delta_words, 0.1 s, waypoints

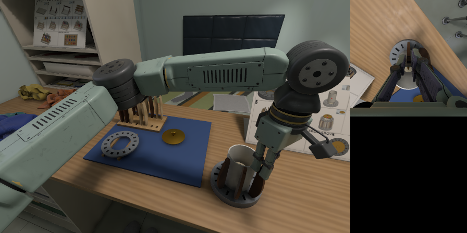R 210 328 253, 0 100 1, -89 0 -45, 13. Base. Camera 1265, -1 57 82, 100 2 0

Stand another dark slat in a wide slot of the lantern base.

R up 18 away 1 B500500500
